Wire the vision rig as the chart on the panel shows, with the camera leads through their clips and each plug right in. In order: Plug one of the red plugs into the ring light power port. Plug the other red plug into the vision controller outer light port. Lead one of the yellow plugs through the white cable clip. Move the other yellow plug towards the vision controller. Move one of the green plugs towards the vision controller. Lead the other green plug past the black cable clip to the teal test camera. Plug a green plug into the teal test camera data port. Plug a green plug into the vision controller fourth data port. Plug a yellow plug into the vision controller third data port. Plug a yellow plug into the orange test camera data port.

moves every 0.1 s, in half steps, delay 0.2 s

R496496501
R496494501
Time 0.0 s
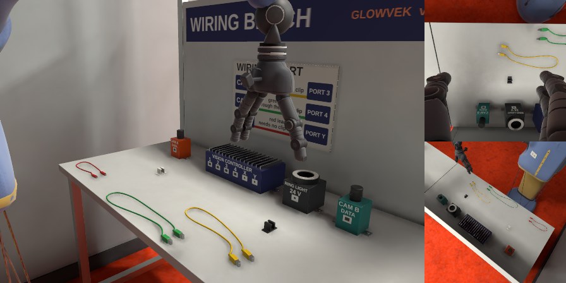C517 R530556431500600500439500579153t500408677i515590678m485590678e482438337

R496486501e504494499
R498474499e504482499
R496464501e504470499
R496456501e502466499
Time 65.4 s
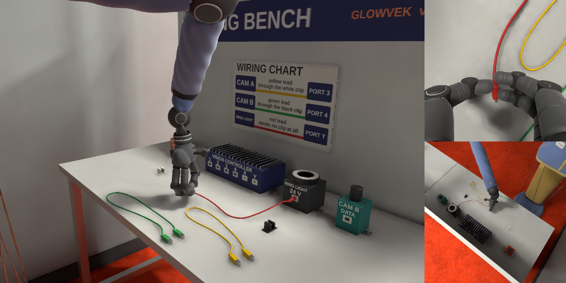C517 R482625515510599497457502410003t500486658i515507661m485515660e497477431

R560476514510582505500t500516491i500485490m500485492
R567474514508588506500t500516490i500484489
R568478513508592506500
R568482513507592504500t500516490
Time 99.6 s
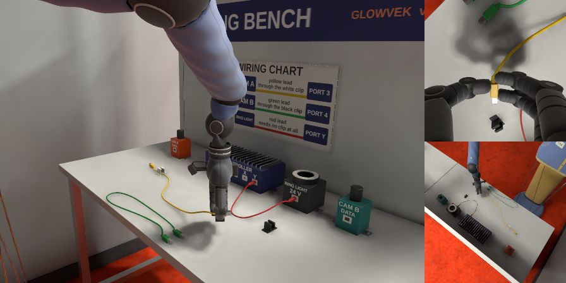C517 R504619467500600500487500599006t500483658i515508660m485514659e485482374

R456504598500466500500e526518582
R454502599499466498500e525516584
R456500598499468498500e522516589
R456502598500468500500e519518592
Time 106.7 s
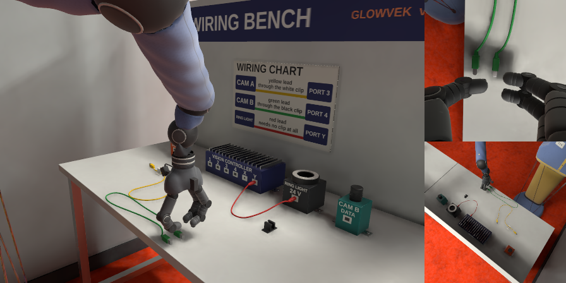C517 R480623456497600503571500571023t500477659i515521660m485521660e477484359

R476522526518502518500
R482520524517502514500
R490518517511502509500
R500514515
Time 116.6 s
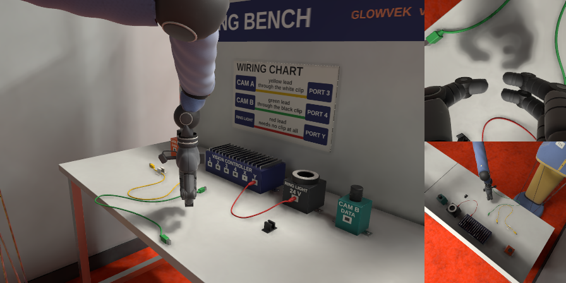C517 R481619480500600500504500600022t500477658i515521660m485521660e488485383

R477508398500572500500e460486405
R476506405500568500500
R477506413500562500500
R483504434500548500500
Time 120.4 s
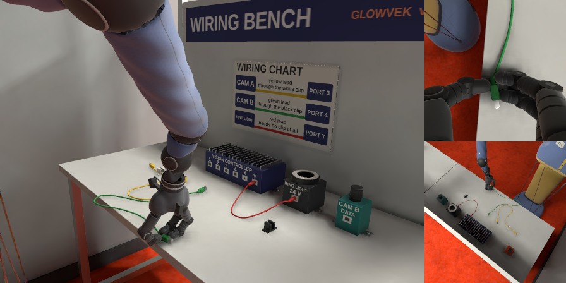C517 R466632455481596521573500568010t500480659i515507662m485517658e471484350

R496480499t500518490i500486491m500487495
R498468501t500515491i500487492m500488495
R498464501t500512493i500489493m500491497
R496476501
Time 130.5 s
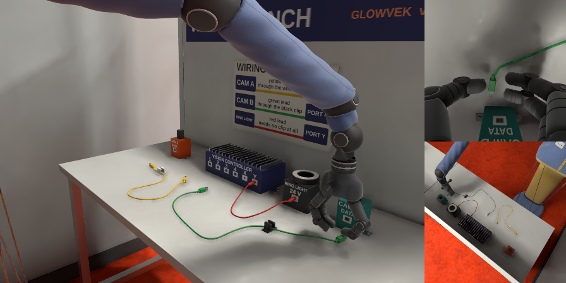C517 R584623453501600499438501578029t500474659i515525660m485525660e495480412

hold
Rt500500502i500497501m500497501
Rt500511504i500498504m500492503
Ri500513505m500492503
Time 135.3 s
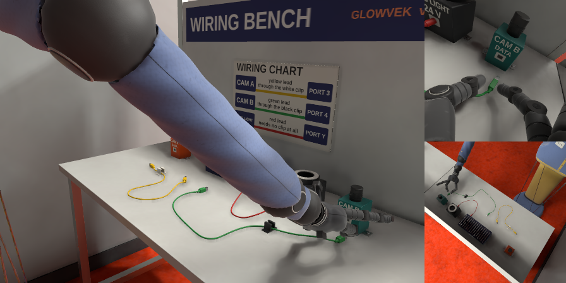C517 R583620451555555563583471452077t500472677i515626655m485514678e467497349

R521524515
R510520505
R501516502
R498510499
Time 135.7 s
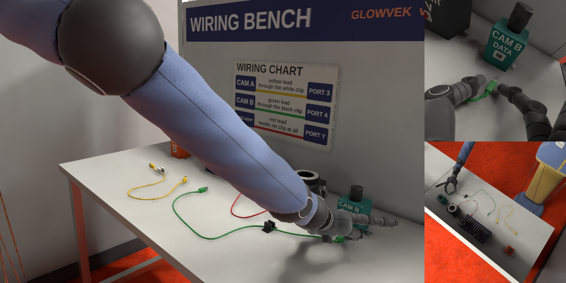C517 R587625453554555564584472453077t500472677i515626655m485514678e469503354

R496504499
R496502499500500500500
Rt500501500
hold
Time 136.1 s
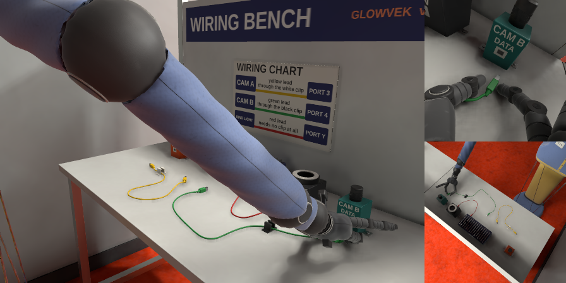C517 R587627453554555564584472453076t500472677i515626655m485514678e469504355

Rm500489496
Rt500507500m500484492
Rt500512500
Rm500484491
Rt500510498m500482490
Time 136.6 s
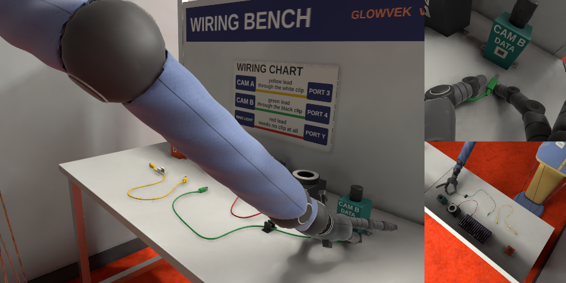C517 R587627453554554564584472453068t500476677i515626655m485506674e469505356

Rt500508497
Rt500507496
Rt500506495
Rt500505494m500483490
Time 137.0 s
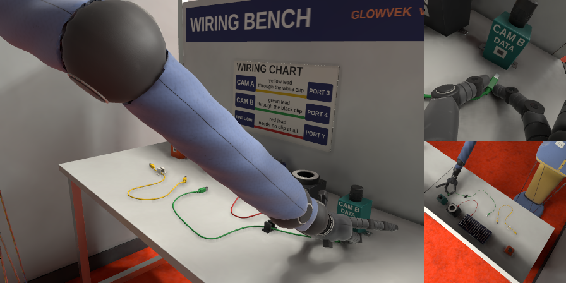C517 R587627453555555564583472453065t500479678i515626655m485505674e469504356

Rt500505494
Rt500506496
R496498501t500508499
Rt500510501
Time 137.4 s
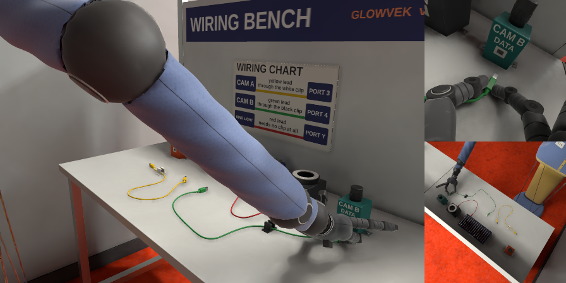C517 R587627453555555564583472453066t500476674i515626655m485503672e469504356

hold
hold
hold
hold
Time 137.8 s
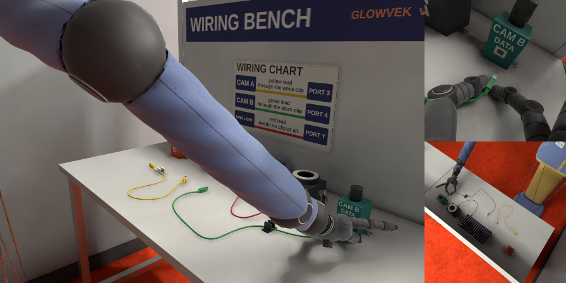C517 R587627453554555564584472453066t500477677i515626655m485503672e469504355

Rt500506498m500488492
Rt500509497
Rt500511496
Rt500514495
Rt500516495
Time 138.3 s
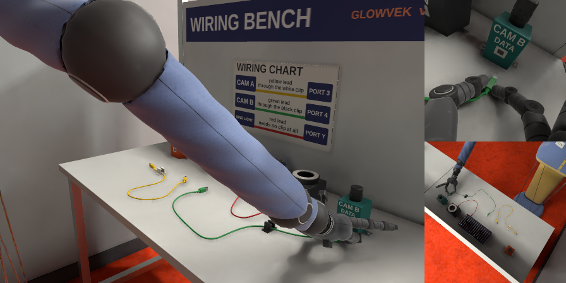C517 R587627453554555564584472453066t500477677i515626655m485504672e469504356

R498496499t500517494
hold
hold
hold
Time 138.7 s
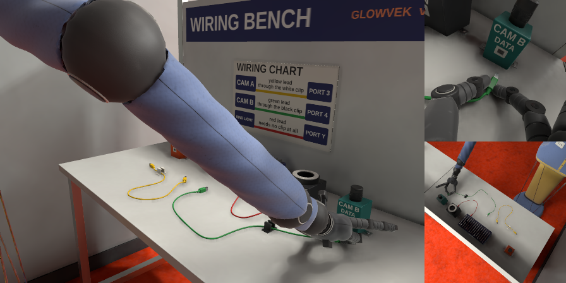C517 R587627453554555564584472453063t500481676i515626655m485506673e469504355

R496494501
R496490501
R496482501497500497500e506494505
R494474502491498492500
R491468505480496481500
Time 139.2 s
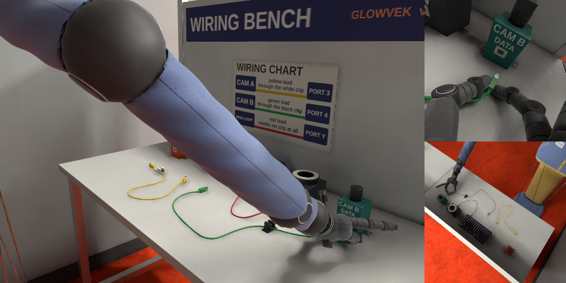C517 R587626453554555563583471453063t500481676i515626655m485506673e469503355

R485470506466496468500
R481474512452494458500
R479480512440494453500
R476484511432494453500e511500518
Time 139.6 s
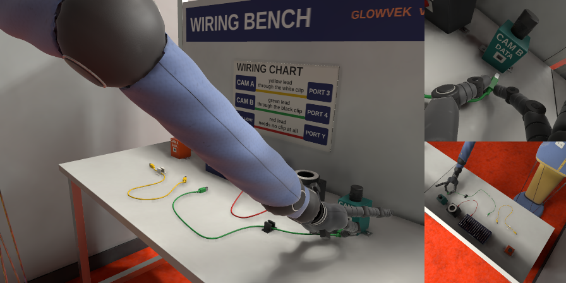C517 R585621454563556554578449463063t500481676i515627655m485507673e469498352

R477486513428494454500e517508528
R484488517426492455500e518520539
R489496520427488457500e521534550
R497500524430486460500e521542558
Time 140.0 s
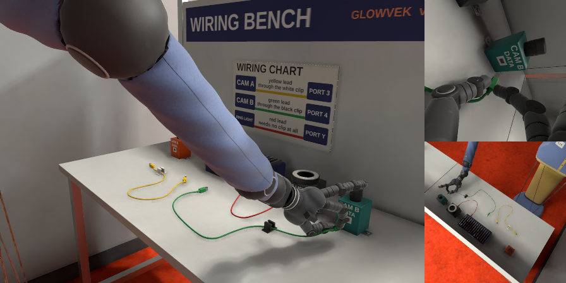C517 R582618455579552531554416503063t500481676i515627655m485507673e471498356

R505504526432488461500e522544567
R507506525445490468500e522540569
R509504524462492476500e520532561
R509500518477496486500e512524542
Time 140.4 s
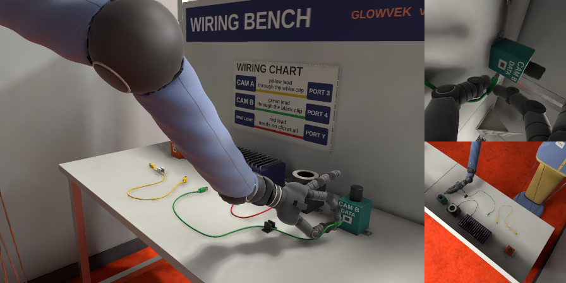C517 R582619460590540516527418551063t500481676i515627655m485507673e476505368

R508498514
hold
R499496502499500498500
hold
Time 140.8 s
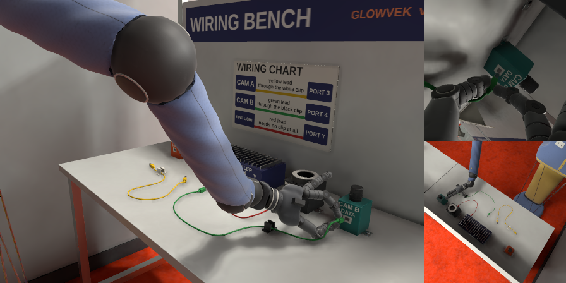C517 R585620463593535513519424563063t500481676i515627655m485507673e478508373

hold
hold
hold
R506500505
R510504507501502502500
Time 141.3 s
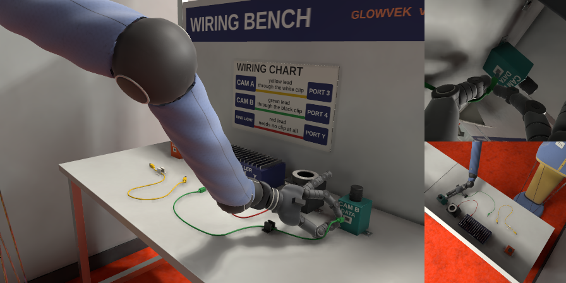C517 R585620463593534513519425563063t500481676i515627655m485507673e478508374

R506502507
hold
hold
hold
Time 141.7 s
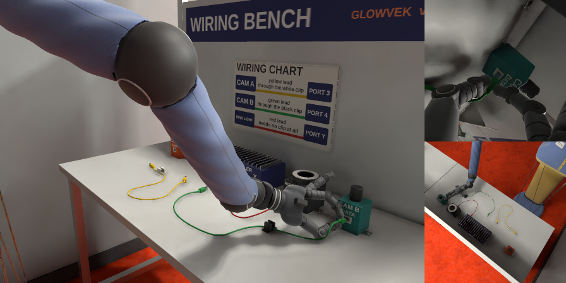C517 R587621464593535512520425562063t500481676i515627655m485507673e478509375

hold
R498496501
R499496502
R501494504
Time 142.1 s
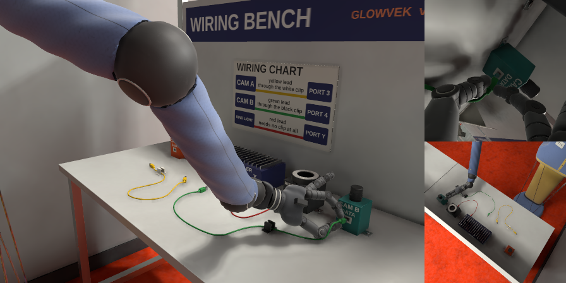C517 R587621464593535512520425562063t500481676i515627655m485507673e478509375

R501494504
R501496504
R503496503
R503496503
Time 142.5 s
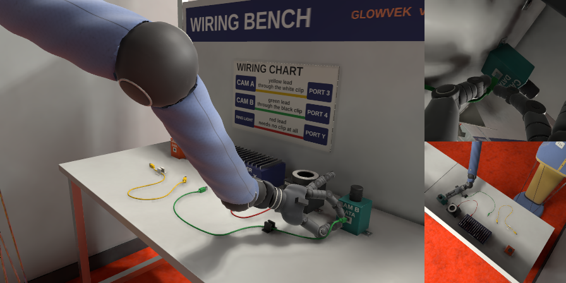C517 R587621465593535512520425562063t500481676i515627655m485507673e478509376

R503496503
R503496503
R504496505
hold
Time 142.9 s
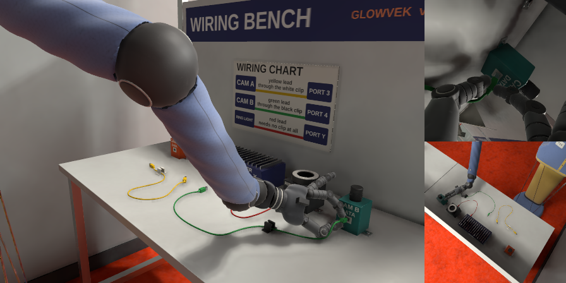C517 R588621465593535512520425563063t500481676i515627655m485506673e478510376

hold
R497496503
R493494498
R490494495
R488494493
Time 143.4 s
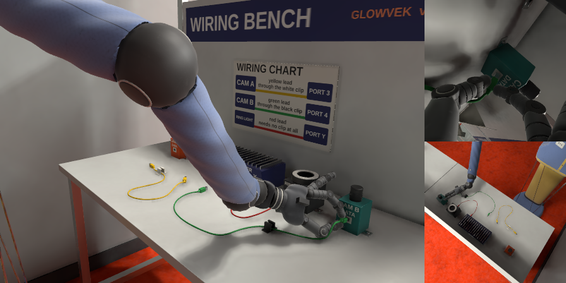C517 R588621465593535512520425563063t500481676i515627655m485507673e478510376

R488494495
hold
hold
hold
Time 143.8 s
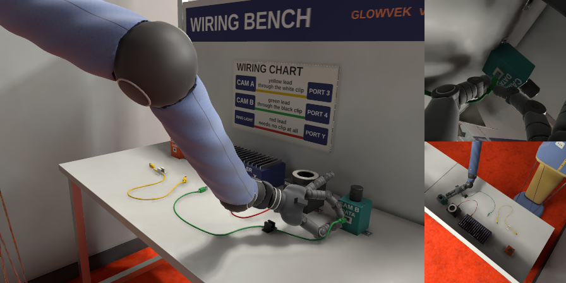C517 R586620464593535512520425563063t500481676i515627655m485507673e478509374

R499498504499504498500
R502498508499506498500
hold
R498494501499502498500
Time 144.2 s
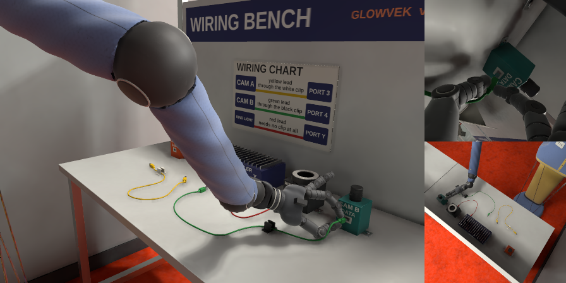C517 R586621465593535511521425562063t500481676i515627655m485507673e478510376

hold
hold
R498496501
R500498500
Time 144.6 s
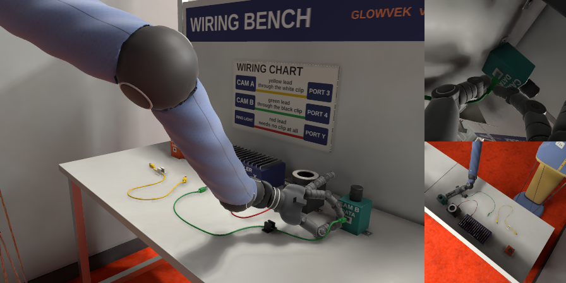C517 R587620465594534510521425562063t500481676i515627655m485507673e478510376

R501498502
R501496502
R502496501
R502496501
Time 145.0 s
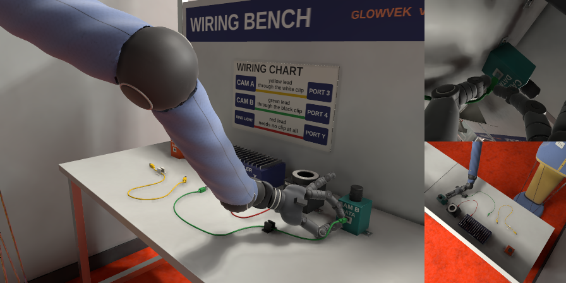C517 R587621465594534509521425562063t500481676i515627655m485507673e478511377

R503496503
R501496504e503500512
R501496504
hold
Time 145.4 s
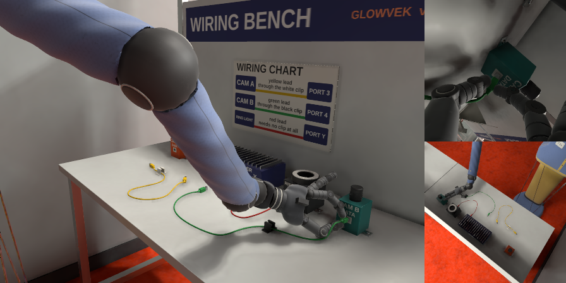C517 R588621465594534509521425562063t500481676i515627655m485507673e478511378

hold
R498496499
R493496496
R488496495
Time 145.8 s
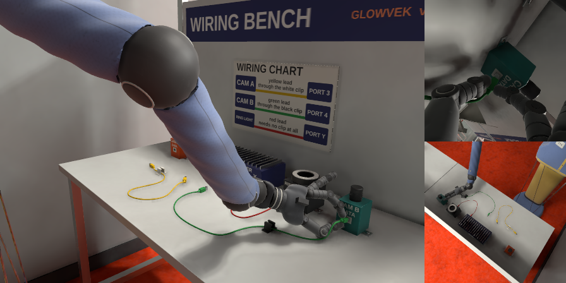C517 R588621465594534509521425562063t500481676i515627655m485507673e478510378

R486494494
hold
hold
hold
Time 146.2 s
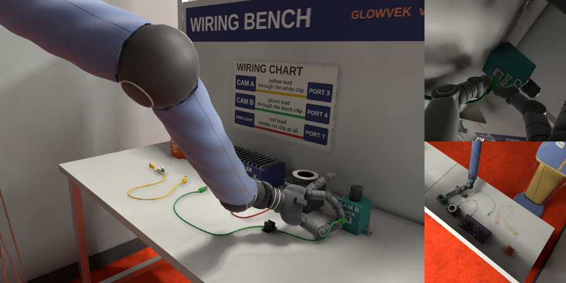C517 R587621464594534510521425562063t500482676i515627655m485507673e478510376

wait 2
R499498502
R499498504502500499500
R499498504
hold
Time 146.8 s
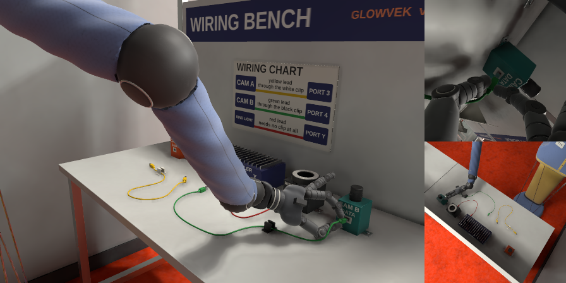C517 R587621464594534510521425562063t500482676i515627655m485507673e478510377

R496496501499500498500
hold
hold
R498496501
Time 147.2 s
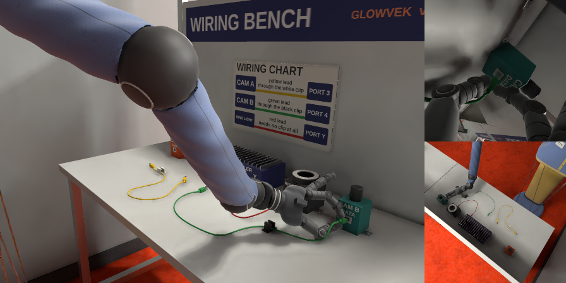C517 R587621465594533510521424562063t500482676i515627655m485507673e478511377

R501496502
hold
R501494502
R501494502
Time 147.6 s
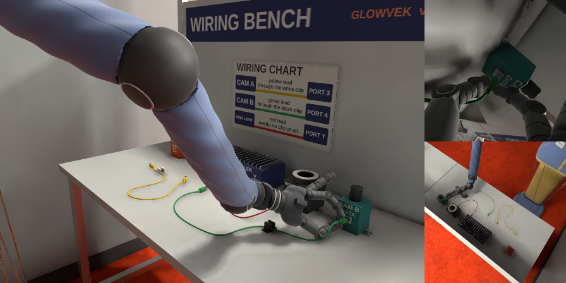C517 R588621465594533510521424562063t500482676i515627655m485507673e478511378

R502494501
R503496503
R503496503
R503498503
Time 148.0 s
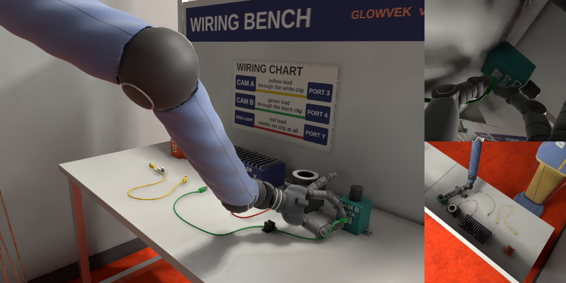C517 R588621465594533510521424562063t500481676i515627655m485507673e478511378

R503498503
hold
hold
R501498504
R502500506
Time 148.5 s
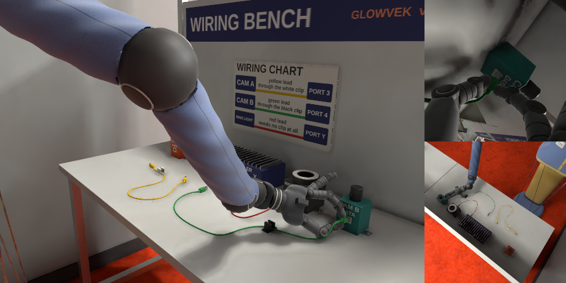C517 R588621465594533509521424562063t500481676i515627655m485507672e478511378

R502504506
R502506506t500498501
Rt500497501
Rt500497500
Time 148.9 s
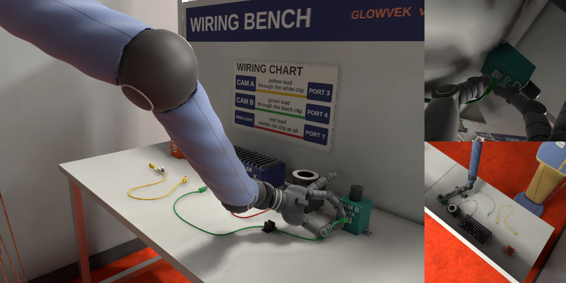C517 R589621466594533509520424562064t500480677i515627655m485507672e478512379

Rt500503498
R498500501t500510496
Rt500517494
R499502504t500522493
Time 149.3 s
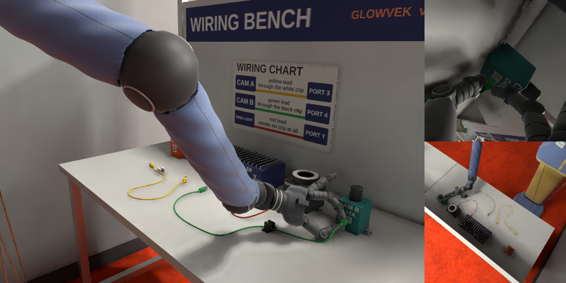C517 R589622466594533509520424561069t500473678i515627655m485503670e478512379

R502502506
R502502506t500503500
Rt500502500
Rt500504499
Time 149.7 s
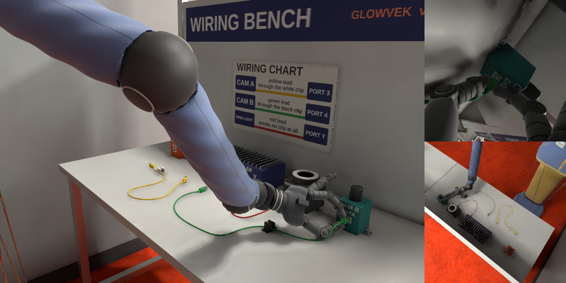C517 R589622466594533509520424562066t500479677i515627655m485506672e478513380

Rt500508497
R499500504t500513495
Rt500516494
R500500506t500519492
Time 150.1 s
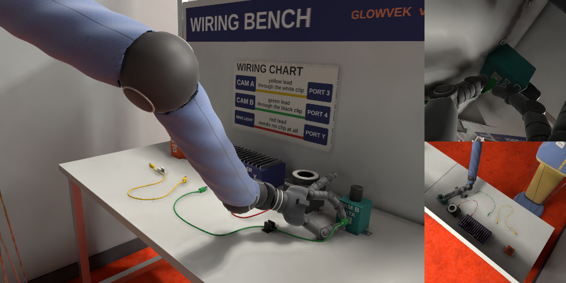C517 R590622466594533509520424562067t500477677i515627655m485505671e478513380

hold
R502502506
R502502506t500502500
Rt500503500
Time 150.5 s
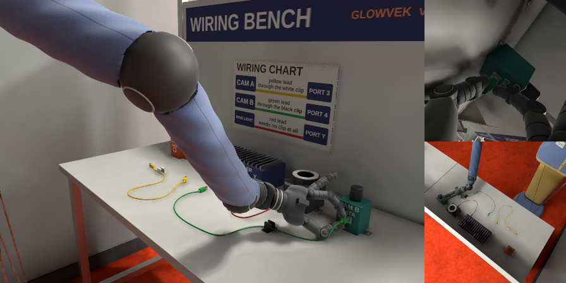C517 R590622467594533509520424562066t500479676i515627655m485506671e478513380

Rt500505500
R498498501t500510499
R496496499t500515497
Rt500518494
